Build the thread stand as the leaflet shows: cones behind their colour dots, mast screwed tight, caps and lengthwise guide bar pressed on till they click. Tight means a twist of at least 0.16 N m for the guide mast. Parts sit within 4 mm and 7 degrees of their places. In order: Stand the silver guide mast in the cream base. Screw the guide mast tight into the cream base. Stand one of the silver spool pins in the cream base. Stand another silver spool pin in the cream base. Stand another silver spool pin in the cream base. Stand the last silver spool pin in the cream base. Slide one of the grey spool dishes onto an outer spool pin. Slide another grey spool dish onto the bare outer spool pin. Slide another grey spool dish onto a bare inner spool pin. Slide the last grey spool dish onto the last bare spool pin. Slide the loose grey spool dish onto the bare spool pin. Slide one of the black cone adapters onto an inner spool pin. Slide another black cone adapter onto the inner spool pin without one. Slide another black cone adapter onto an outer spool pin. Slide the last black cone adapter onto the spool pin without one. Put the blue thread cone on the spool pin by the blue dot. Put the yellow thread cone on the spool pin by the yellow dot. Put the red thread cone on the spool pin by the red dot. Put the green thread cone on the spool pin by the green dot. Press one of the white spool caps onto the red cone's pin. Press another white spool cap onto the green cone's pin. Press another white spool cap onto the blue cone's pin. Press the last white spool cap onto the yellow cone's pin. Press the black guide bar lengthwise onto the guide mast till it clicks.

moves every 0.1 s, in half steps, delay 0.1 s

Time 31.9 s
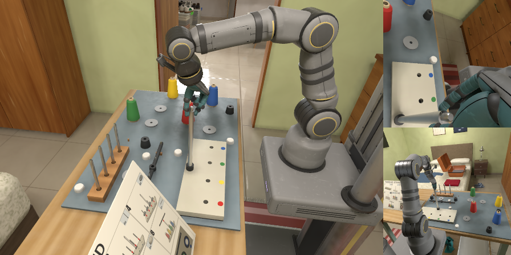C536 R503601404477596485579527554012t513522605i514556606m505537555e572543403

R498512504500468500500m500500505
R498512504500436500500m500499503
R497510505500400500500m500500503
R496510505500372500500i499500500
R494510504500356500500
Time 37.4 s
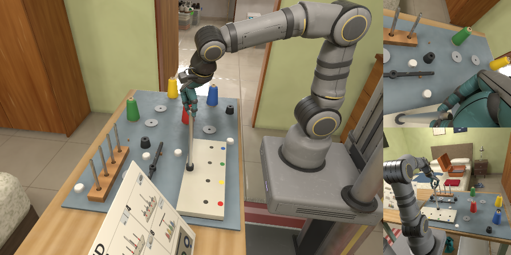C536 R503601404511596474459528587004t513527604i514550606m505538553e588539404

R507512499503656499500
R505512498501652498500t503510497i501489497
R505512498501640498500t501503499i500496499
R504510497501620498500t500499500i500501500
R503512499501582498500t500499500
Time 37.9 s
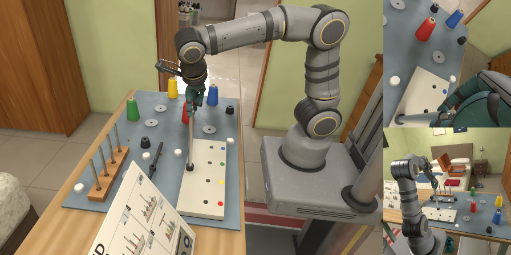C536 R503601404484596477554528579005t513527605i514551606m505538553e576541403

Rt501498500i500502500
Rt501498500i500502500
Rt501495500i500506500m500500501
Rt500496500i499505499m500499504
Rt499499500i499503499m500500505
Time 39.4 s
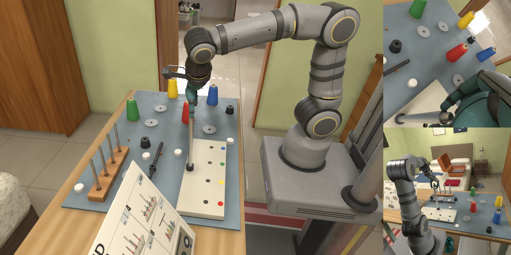C536 R503601404503596472490528595012t513522605i513557605m506537562e584539403

R495510497502346501500
R496510498502346501500
R496510498499346502500
R496510498499346502500
R497512496499344502500
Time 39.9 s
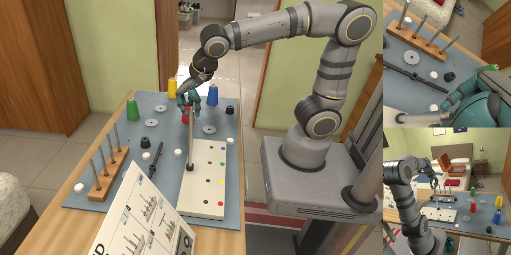C536 R503601404526596488413528539012t513522605i513557605m506536562e592538404

R499512497499344502500
R499510497499344502500
R501510498499344502500
R502510496499344502500
R504512497499344502500
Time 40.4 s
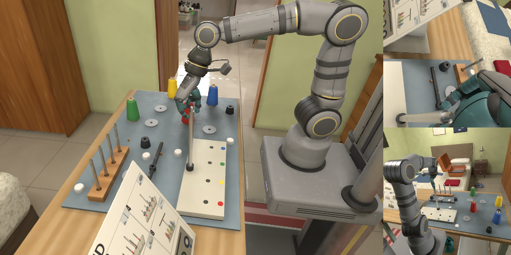C536 R503601404523596516422529444012t513522605i513557605m506536562e588539406

R503512499497346501500
R504512500497346501500
R504512500498346499500
R505512503498346499500
R505512504498348499500t500503500i499498500
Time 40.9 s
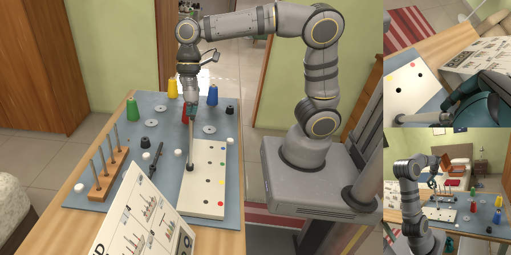C536 R503601403497596528510528405012t513522605i513557605m506536562e576541406

R505510504498360499500t500506500i500496500
R503510504498380499500i500496500
R503510504500420500500t500505500i500496500
R501512503500456500500t500500499i500496500
Ri500496500
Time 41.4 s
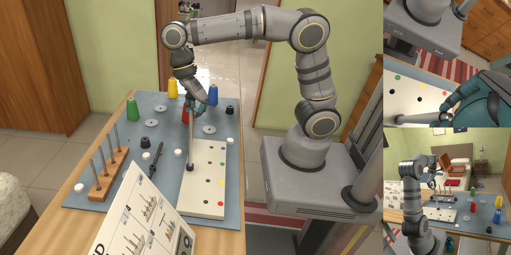C536 R503601404477596515581527448006t513527605i513553605m506536562e569544406

Rt500504499i500498500
Rt500510498i501494498m500500499
Rt501515496i502491496m500500497
R497512501500506500500i502489496
R498512499500532500500t501514495m500500497
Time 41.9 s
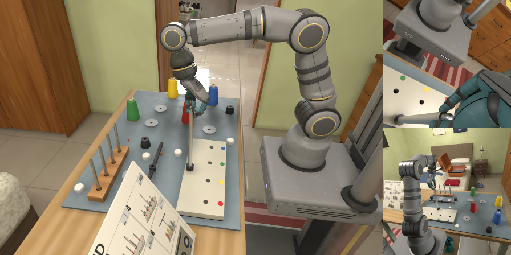C536 R503601404476596513585527454004t513528605i513551605m506536561e569544405

R498512499500564500500t500514496m500500497
R496512498500600500500t500513496
R496512498500626500500i501488496m500500497
R495512497500644500500t502512496i501491497
R492512498500652500500t503507498i501495498m500500497
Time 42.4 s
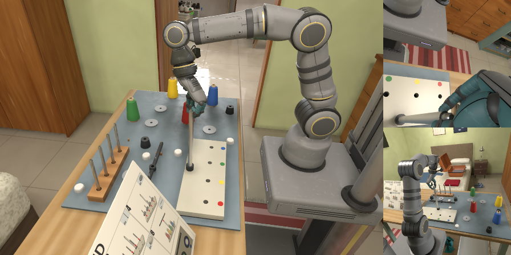C536 R503601404484596523556528422003t511528604i513551605m506537557e571543406

R491512500498654499500i501495499
R493512501497654501500m500501498
R492510503497654501500t503509497i501493498
R494512504499656502500t502507498i500494498
R493512505499656502500t503509498i501492498
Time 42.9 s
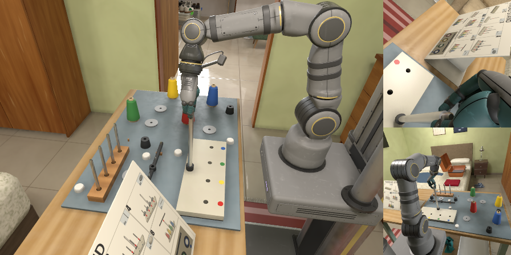C536 R503601403511596526462528412004t512528604i514552605m506537554e582540406

R495512506499656502500t503510497i501491497
R496512509499654502500t503512497i501490497m500500499
R498512508499654502500t503513496i501488496
R498512508499654502500t503514496i501487496
R500512509499656502500
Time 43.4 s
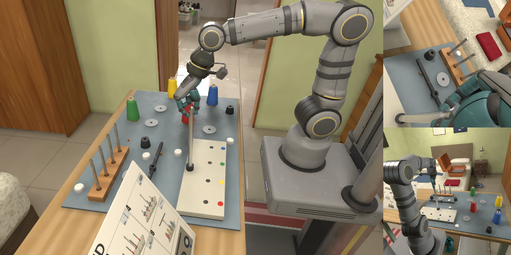C536 R503601404528596503405528490003t513529605i513552605m506538553e592538405

R502512510501656503500
R503512508502656501500
R505512509502656501500
R505512507502656501500
R506512505502656501500
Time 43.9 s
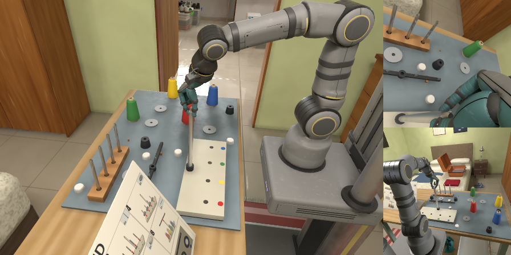C536 R503601404516596477443528577003t514529605i513552605m506537553e590538404

R507512504502656501500
R506512501500656500500
R507512499501654498500t501511496i502491497
R505512498501640498500t500504499i500497499
R505512498501620498500t500499500i500501500
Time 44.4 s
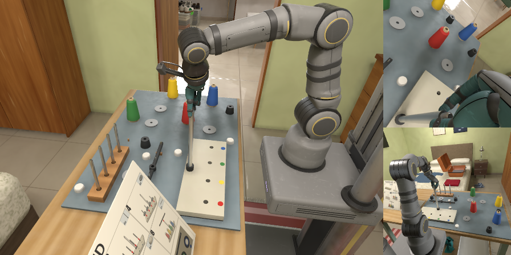C536 R503601404488596475539528587003t514528605i513551605m506537553e578540403

R503512499501582498500t500499500
R502512501t501499500i500502500
Rt501498500i500503500
Rt501494500i500505500m500500501
Rt500495499m500499505
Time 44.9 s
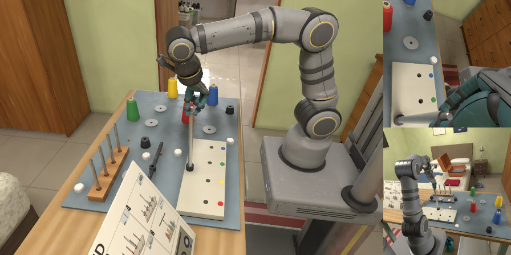C536 R503601404477596485580527554008t513525605i513554605m506537553e572542403

Ri500501500m500500506
R499512502500494500500t499500499m500500506
R499512502500468500500t499501500m499500505
R498512504499432502500m499500502
R496510505499394502500m500500502
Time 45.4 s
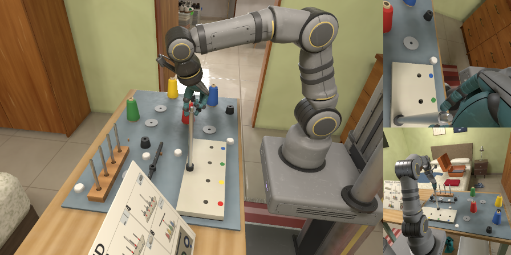C536 R503601404478596484578527557013t513521604i513556605m506537560e572542403

R494510504500366500500m500500502
R494510504500350500500
R494510504502342501500
R495510502502338501500
R495510502502336501500
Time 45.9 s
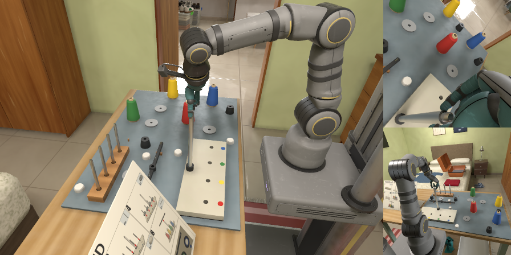C536 R503601404497596472508528596012t513522605i513556605m505537562e582540403

R494510499502336501500
R495510497502338501500
R495510496502338501500
R497510496502338501500
R497510496499338502500
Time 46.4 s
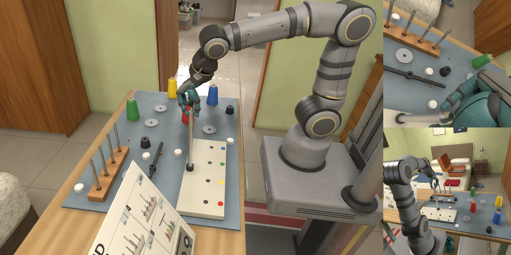C536 R503601404524596485418528550012t513522605i513556605m505537562e592538404

R499510497499336502500
R499510497499336502500
R499512497499336502500
R501512498499336502500
R503512499497336501500
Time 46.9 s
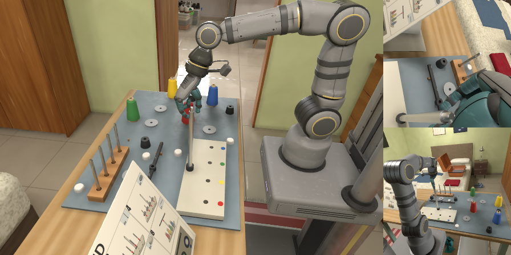C536 R503601403524596515419529449012t513522605i513556605m505537562e588538405

R504510500497336501500
R504510500497336501500
R504512500497336501500
R505512503498336499500e441520493
R505512504498338499500
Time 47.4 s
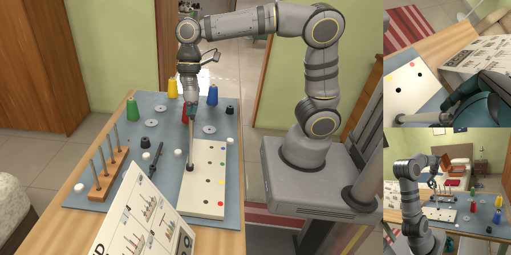C536 R503601403497596528509528404012t513522605i513556605m505537562e576541406

R505512504501340498500t500503500i500498500
R503512504501354498500t500505500i500496500
R503512504501376498500t500505500i500495500
R501510503498416499500t500505500i500495500
R501510503498452499500t499500500i500495500
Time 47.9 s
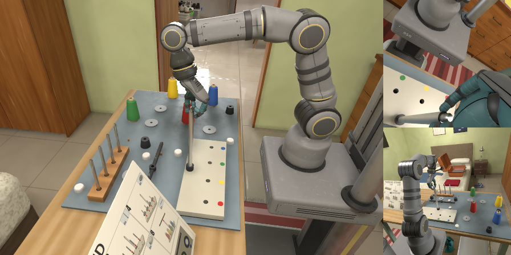C536 R503601404475596512587528459007t513525605i513553605m505537562e569544405

R499510502500480500500t500501500i500498500
Rt500506498i501495498m500500499
R499512502t501512496i502490496m500500497
Rt501515495i502487495
R499512502500506500500m500500497
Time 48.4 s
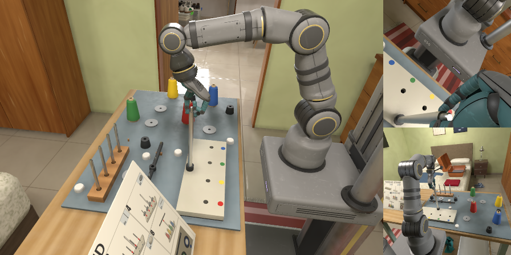C536 R503601404473596507594527478004t513527604i513551605m505537561e568544404

R500510500500532500500m500500497
R498510499500564500500
R499512497500600500500m500500497
R497512496500628500500
R495510497500644500500
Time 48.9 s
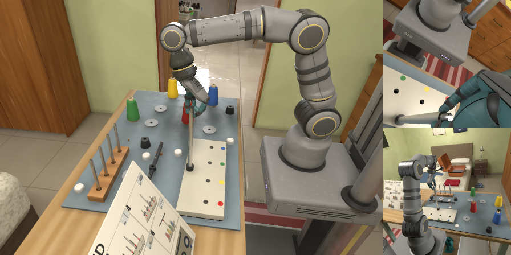C536 R503601404477596516580528447004t512527604i513550605m505537557e569544405

R494510499497652501500m500500498
R494510499497654501500
R493512501497654501500
R492512503500654500500t503513496m500500498
R494512504500654500500
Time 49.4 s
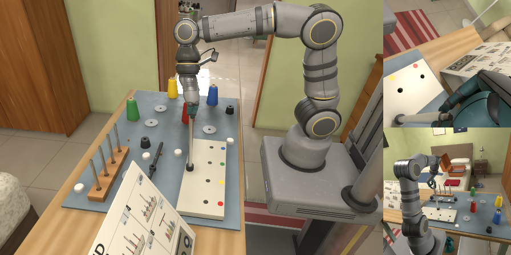C536 R503601403501596528496528404004t512528604i513551605m505537555e576541406

R493512505500656500500
R495510506499656502500
R496510507499656502500
R498512508499654502500
R498512508499654502500
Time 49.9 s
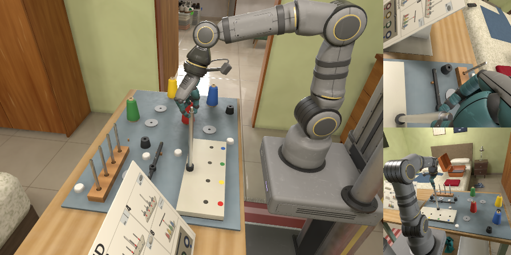C536 R503601403525596512415528456004t512528604i513551605m505537553e588539405

R500512509501654503500
R500512509502654501500
R503512508502654501500
R503512508502656501500
R505512507503656499500
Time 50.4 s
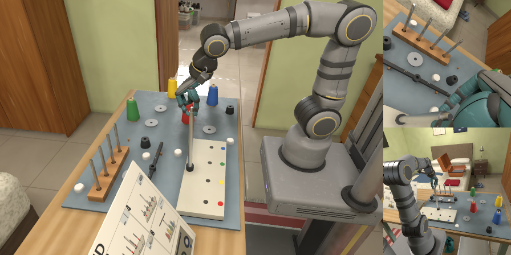C536 R503601404523596484419528552003t512528604i513551605m505537553e592538404

R506512505503656499500
R506512505503656499500
R507512504503656499500
R508512502503652499500t503510497i502490497m500501500
R506512501503640499500t501503499i501497499m500501500
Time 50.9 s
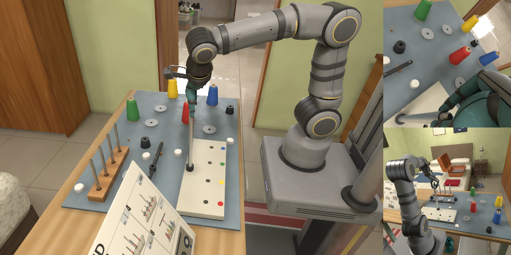C536 R503601404498596472506528596004t512528604i513551605m505537553e584539403

R504512500501620498500t500499500i500501500m500499500
R503512499501582498500i499502500m500499500
Rt500499500i499502500
Rt500498500i499502500
Rt501494500i500506500m500500501
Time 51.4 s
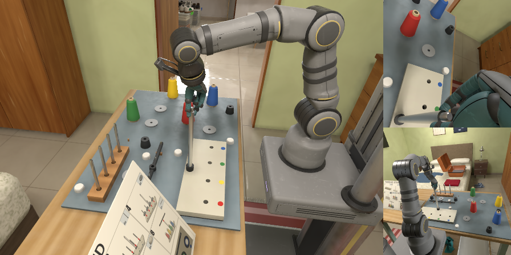C536 R503601404482596479562527574007t512526605i513553605m505537553e575541403

Rt501489500i500511500m500500503
Rt500489500i500511500
Rt500492500m500500507
hold
R499510502502488501500m500500505
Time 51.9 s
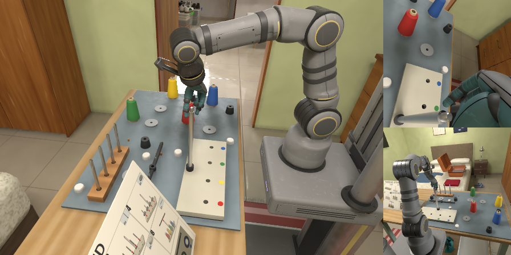C536 R503601404482596480563527573024t512514605i513565605m505536558e574542403

R499512502504470502500m500500503
R499512502509440504500
R499512502512414508500
R499512502512392512500
R499512502513378515500
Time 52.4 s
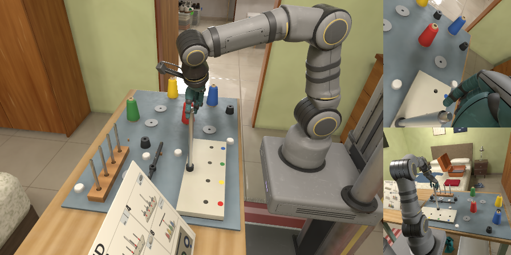C536 R503601404486597478535525590026t513513605i513566605m505536562e578540403

R498512504511370519500
R498512504508366520500
R499514502505364522500
R499514502500364522500e582504524
R496512503496366522500
